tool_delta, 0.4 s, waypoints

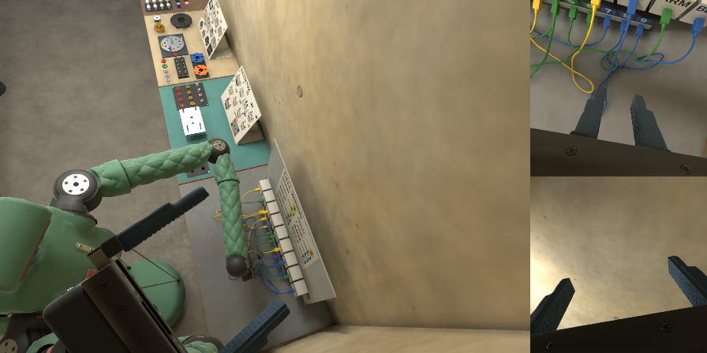R -2 252 50, 76 0 65, 60 36 -71, 110. L 74 1347 219, 32 94 11, 31 0 -95, 31. Base. Camera 2463, 9 89 45, 100 -10 0

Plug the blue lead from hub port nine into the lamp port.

done
